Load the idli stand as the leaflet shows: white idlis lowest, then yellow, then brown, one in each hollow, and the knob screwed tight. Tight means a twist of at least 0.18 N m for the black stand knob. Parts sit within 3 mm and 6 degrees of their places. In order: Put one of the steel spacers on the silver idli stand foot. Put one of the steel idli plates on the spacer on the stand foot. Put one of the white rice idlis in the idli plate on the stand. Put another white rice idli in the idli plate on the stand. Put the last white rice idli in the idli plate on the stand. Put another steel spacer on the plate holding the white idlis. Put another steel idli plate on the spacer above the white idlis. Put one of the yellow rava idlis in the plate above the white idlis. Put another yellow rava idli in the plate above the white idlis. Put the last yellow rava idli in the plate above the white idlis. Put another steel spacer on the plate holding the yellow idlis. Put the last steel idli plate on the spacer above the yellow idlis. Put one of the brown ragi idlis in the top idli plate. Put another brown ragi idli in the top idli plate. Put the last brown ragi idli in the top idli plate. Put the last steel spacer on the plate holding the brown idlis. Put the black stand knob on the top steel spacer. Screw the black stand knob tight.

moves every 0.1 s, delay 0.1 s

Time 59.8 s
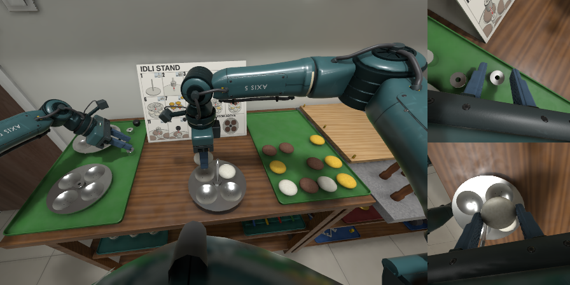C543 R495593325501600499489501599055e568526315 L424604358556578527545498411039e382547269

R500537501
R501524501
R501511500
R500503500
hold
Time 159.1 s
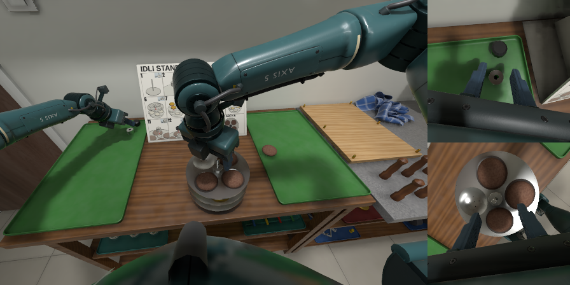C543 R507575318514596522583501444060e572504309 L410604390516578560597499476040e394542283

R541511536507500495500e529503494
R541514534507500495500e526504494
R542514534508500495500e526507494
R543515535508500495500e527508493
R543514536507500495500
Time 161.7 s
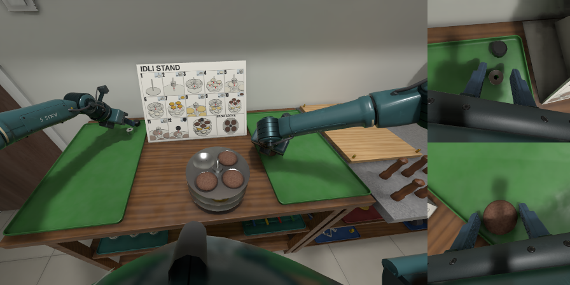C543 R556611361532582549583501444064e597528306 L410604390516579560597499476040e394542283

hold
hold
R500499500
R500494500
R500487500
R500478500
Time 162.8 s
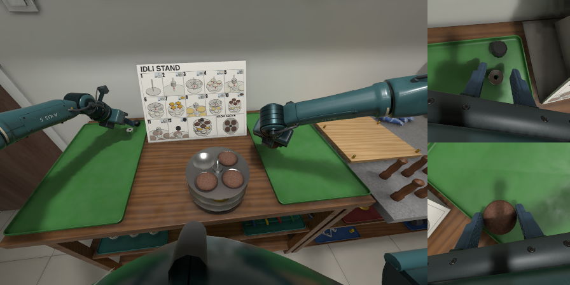C543 R556601361532581549583501444054e599522304 L410604390516579560597499476040e394542283

R499498499500499500500 L500501500
R493491497501496500500 L500508500
R486483494501493500500 L500515499
R477480489500489500500 L500517500
R470480485500486500500 L500516500
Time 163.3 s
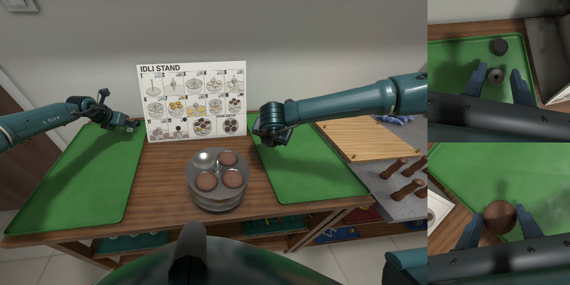C543 R552596358528581552587501451054e600519303 L410608389516579560597499476040e395545284

R466481483500484500500 L501510500
R464483483500483500500e491487502 L500506500500500500479
R463484484500482500500e489486502
R464484483500482500500
R464483482499483500500
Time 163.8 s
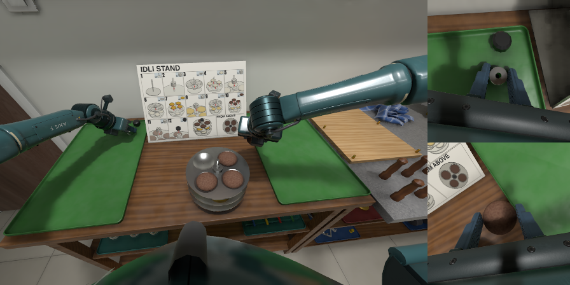C543 R532586349510581558598501482054e595513304 L411612390516578560597499476026e395546284

R463483481499483500500
R463483482500483500500 L500500500500500500492
R464483482500483500500e486487502
R464484482500482500500e485485501
R464484481500482500500
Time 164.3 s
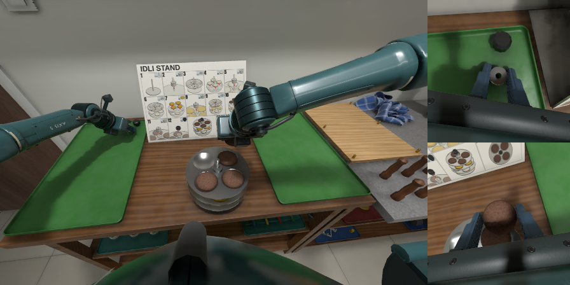C543 R512577338491581558599501514054e588506305 L411612390516579560597499476026e395546284

R465491480500483500500
R466500481500484501500 L500499500
R473518486500487501500 L500493500
R482531491500491500500e483515511 L499484500
R491530496 L499474500
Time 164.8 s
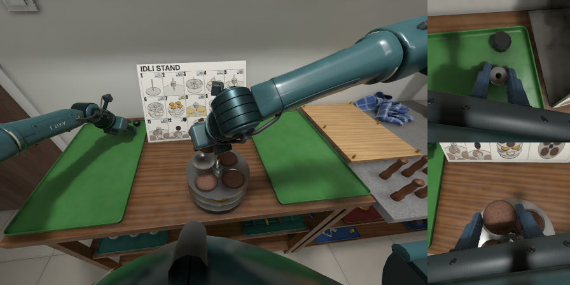C543 R495579328475581553591501542054e578509309 L411610390516578560597499476026e395545284

R497521499 L500469501
R500511500 L501478501
R501504500500499500500
L500500500
hold
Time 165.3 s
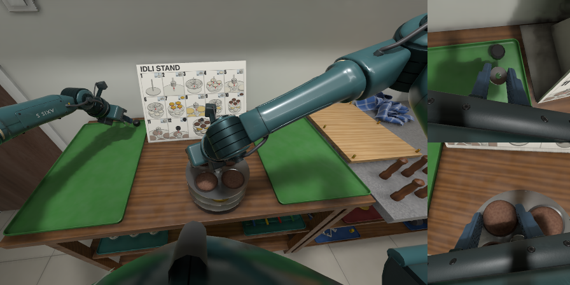C543 R493587328474581552589501545054e577513311 L411600390516579560597499476026e393540283

hold
R500501500
R500503499 L500499500
R500503499
R500502500500501500506
hold
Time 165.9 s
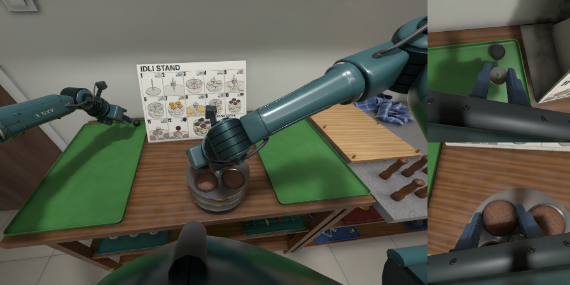C543 R493588328474581552590501544054e576513311 L411600390516579560597499476026e393540283

L500500500500500499500
hold
hold
hold
R501498500 L501499499
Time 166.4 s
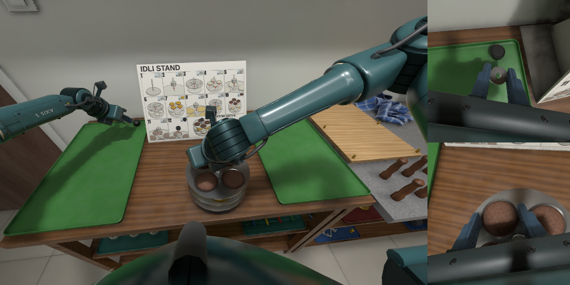C543 R493588328474581552590501544060e576513311 L411600390516578560597498476026e393540283

R503487500 L507492494
R509475500499500500500 L515485487
R525472501498500499500e531483484 L525484479
R540476503497500499500e546485476 L533486474
R550486504496500499500e553495471 L538488470
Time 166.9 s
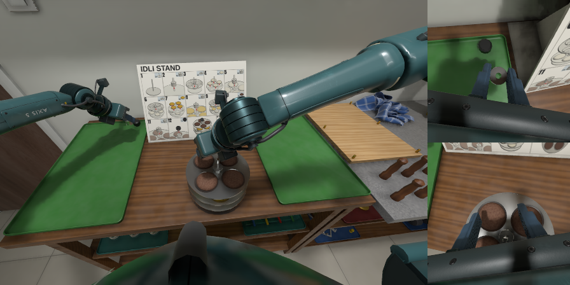C543 R504577328475583550590501544060e590507304 L421593381516578560597498476026e388534278

R554495504496500498530e554504469 L539489468
R555499503496500498500e551511466 L539491469
R555501503496500498500e548514462 L540491470
R555502504496500497500e543517461 L540490469
R555501505496500497500e538520460 L540489468
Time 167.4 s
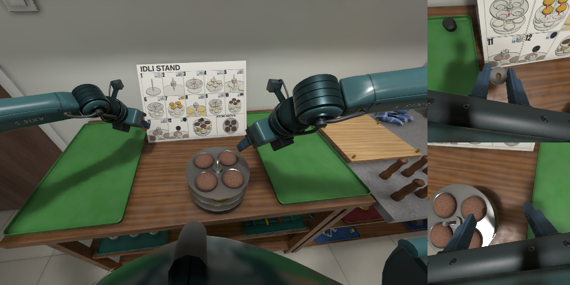C543 R534576330477587543590501544087e618513284 L443588364516578560597498476026e386528275

R556501506496500498500e533522458 L540489468
R556502506496500498500e528524459 L539490469
R555503506497500497500e521525464 L538490469
R552505505497500497500e515523469 L539489468
R541509503497500498500e510516476 L540489468
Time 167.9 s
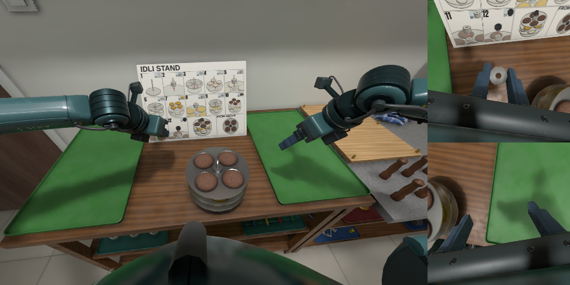C543 R565577334480591537590501544090e632527263 L465582347516578560597498476026e390524279

R528511503 L540490469
R514508502499500499500 L539489470
L539489470e529487519
L540489469
L540490469
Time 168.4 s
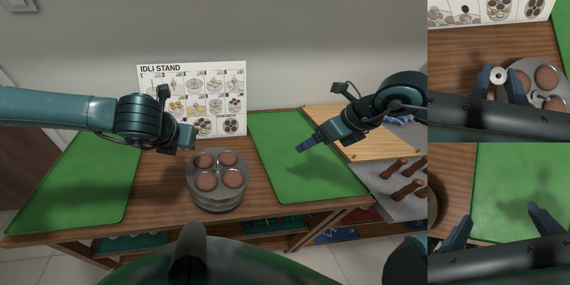C543 R572581334481592535590501544090e634530259 L485576331516578560597498476026e401520288

L538492470
L535495472
L527501478500500500500
L517506485
L509505492
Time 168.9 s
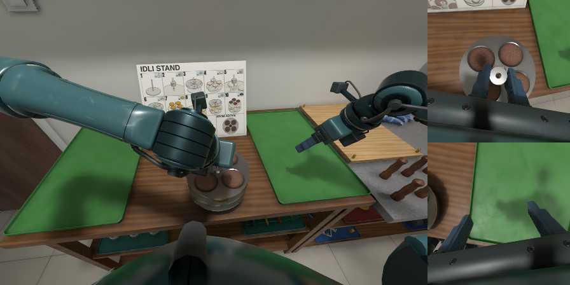C543 R572580334481592536590501544090e634529259 L504574316516578560597498477026e423516298

hold
hold
hold
L501500511e500497499
L503500520
L503501516
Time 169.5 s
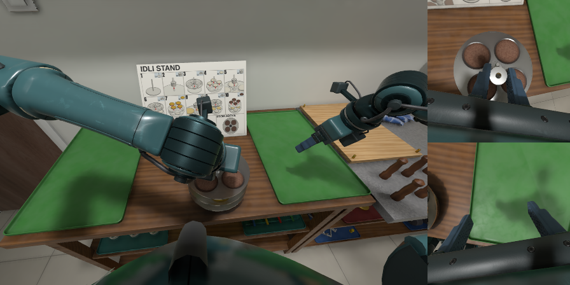C543 R572581334481592536590501544090e634529259 L505575319516578560597498477026e424516298

L501502508
hold
L500502500
hold
hold
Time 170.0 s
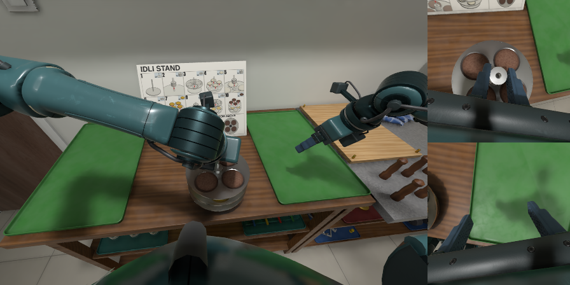C543 R572581334481592536590501544090e634529259 L505576322516578560597498476026e424517298

hold
L500500499
hold
L501501499
L500502500
L500505500
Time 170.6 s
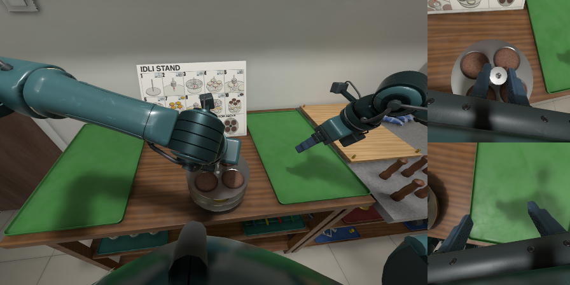C543 R572581334481592536590501544090e634529259 L506576322516578560597498476026e424517298

L500506500
L500504500
hold
hold
hold
L500506500
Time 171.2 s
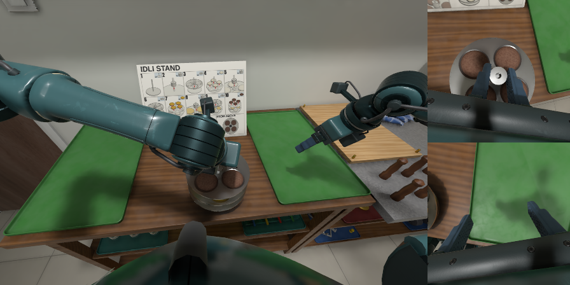C543 R572581334481592536590501544090e634529259 L506578322516578560597498476026e424518299

L500512500
L500513500
L500512500
L500509499
L500505500500500500515
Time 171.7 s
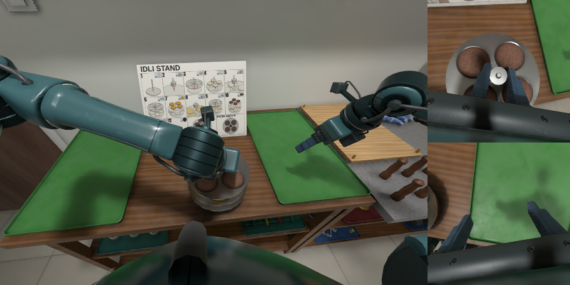C543 R572581334481592536590501544090e634529259 L505584322516578560597498476026e425522300

L500502500500500500513
hold
hold
hold
hold
L499487501
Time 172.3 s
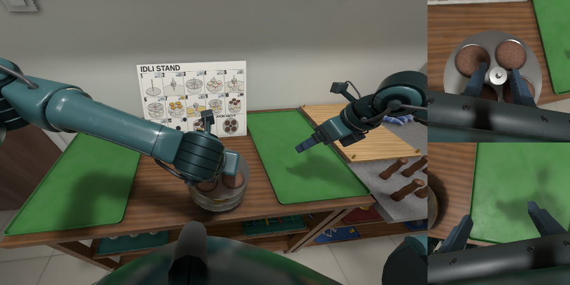C543 R572581334481592536590501544090e634529259 L506585322516578560597498476039e425523300

L497474503
L488466509501500500500e484478490
L478466517502500500500
L468479525502500500500
L460496530503500499500
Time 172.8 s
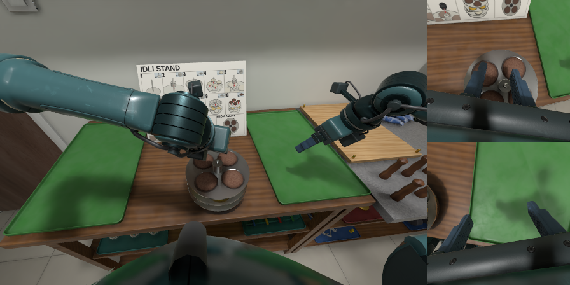C543 R572581334481592536590501544090e634529259 L496570329516577562597498476039e413515294

L456506531503500499500
L456509530503500499507
L456510531503500499500e467511478
L457510531503500499500
L458510531504500500500
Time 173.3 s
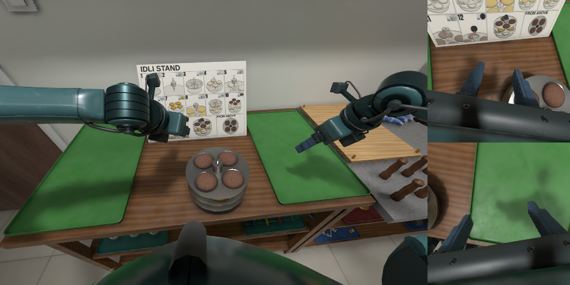C543 R572581334481592536590501544090e634530259 L474574344518573566597498476046e396521284

L458511530503499500500
L457510531503499499500
L457511531503500499500e486508485
L457510532504500499500e490504488
L457509533504500499500e492506491
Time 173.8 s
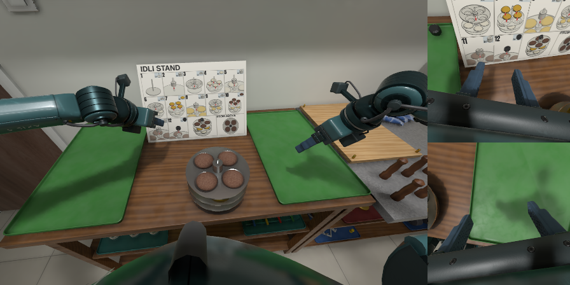C543 R572580334481592536590501544090e634529259 L448580363518568570597498476046e384527273

L458508532503500499500
L459509532503500500500
L459509532503500500500
L460511531503500499500
L463514532503500499500
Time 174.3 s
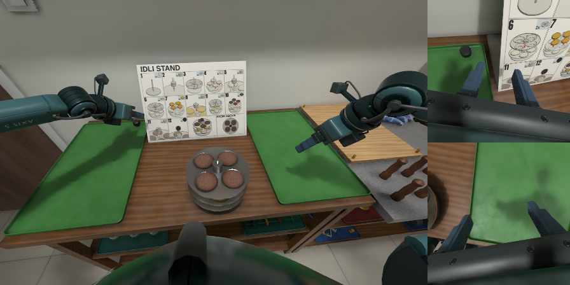C543 R572581334481592536590501544090e634529259 L425585381520564574597498476046e384531273

L467519534503500500500
L475524539503500500500
L484529540
L494528533
L501522522
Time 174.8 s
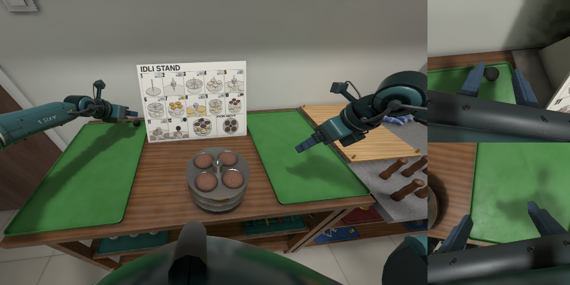C543 R572581334481592536590501544090e634529259 L412598400520562576597498476046e396545285

L503511511
L503504503
hold
hold
hold
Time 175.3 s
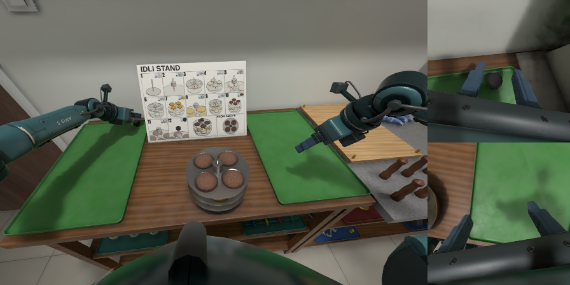C543 R572581334481592536590501544090e634529259 L413602403520561576597499476046e400548287

hold
L501499500
hold
L501500500
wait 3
L499509501
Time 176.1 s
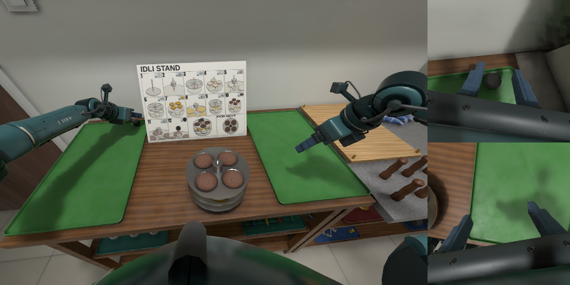C543 R572581334481592536590501544090e634529259 L414601403520561576597499476046e400548287

L498518501501499499500
L499520501
L499516500500500500500
L500510500
L500505500
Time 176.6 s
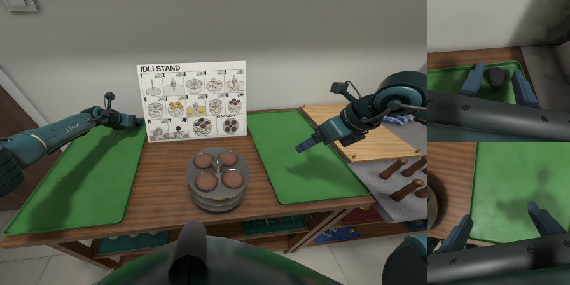C543 R572581334481592536590501544090e634529259 L413610404520561577597498476046e403554288

hold
hold
L499500500500500500472
hold
hold
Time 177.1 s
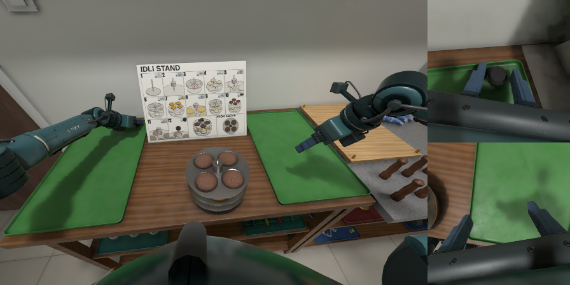C543 R572581334481592536590501544090e634529259 L413610404520561577597498476036e404554288

hold
L500499500
L500493500
L500484500
L500473500
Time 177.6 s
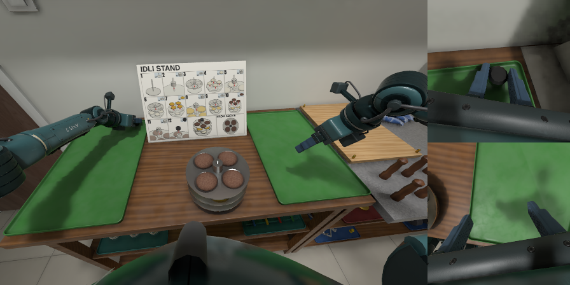C543 R572581334481592536590501544090e634529259 L413607404520561577597498476031e402552288

L500468501
L500478501
hold
L500500500
hold
hold
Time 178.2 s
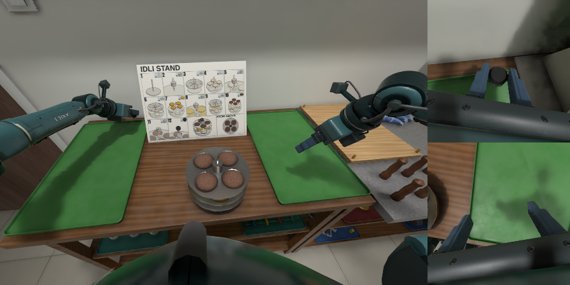C543 R572581334481592536590501544090e634529259 L413598404520561577597498476031e399547287

hold
L501487497
L503473492
L508469479e476467483
L515474466e472463476
L518484456e472470471
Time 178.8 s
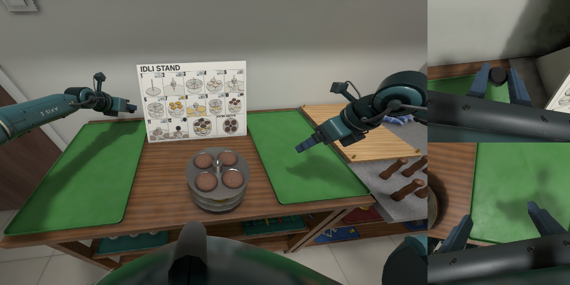C543 R572580334481592535590501544090e634529259 L416587397519561577597499477031e390534280

L521491452e474481469
L523498450
L524498450
L524497451
L525495452
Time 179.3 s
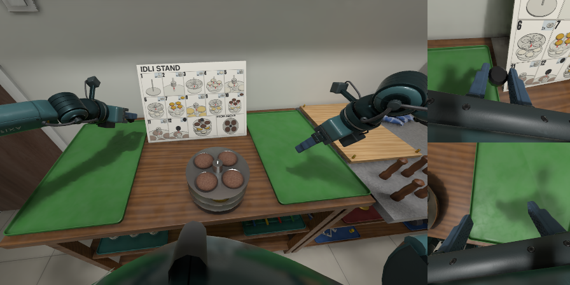C543 R572581334481592536590501544090e634529259 L428583371520561577597498476031e378531264

L528495453e491501483
L531495455
L535494459
L538493462
L540492465e509497515
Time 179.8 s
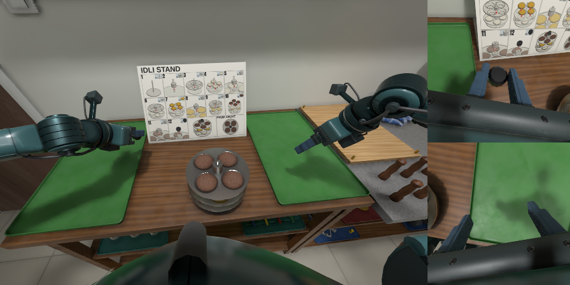C543 R572582334481592536590501544090e634530259 L445581346520561577597498476031e375533259

L542492468
L544492472
L546492475
L547492477e533493542
L548492478e542491544
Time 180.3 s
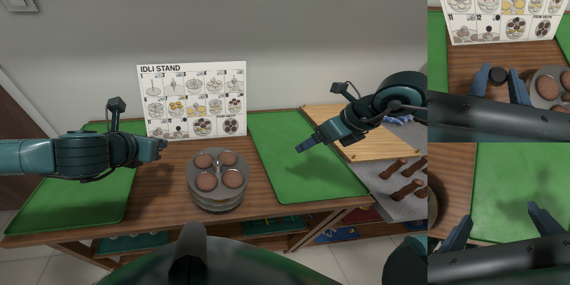C543 R572581334482592536590501544090e634530259 L469575330520561577597498476031e387529277

L548492478e548493542
L548493477e554494539
L547494477e559495534
L544496478
L534502483
